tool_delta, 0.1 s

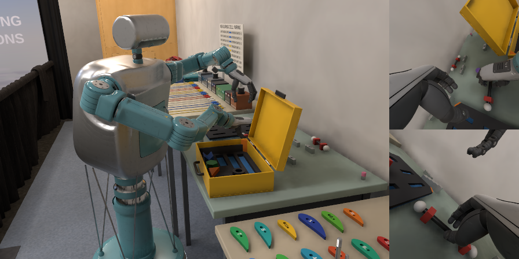R 222 518 1351, 39 91 12, 87 -41 27, 17, tips 15 31 124, 21 62 126, 4 63 125. L 202 366 1448, 0 100 -1, -92 1 40, 50, tips 15 -14 125, 21 -79 125, 4 -79 125. Base. Camera 1347, -1 33 95, 100 5 0

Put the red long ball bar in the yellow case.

R500496508500500500499t500500500 L500500500500500500501t500500500i500500500m501500501 B500500500
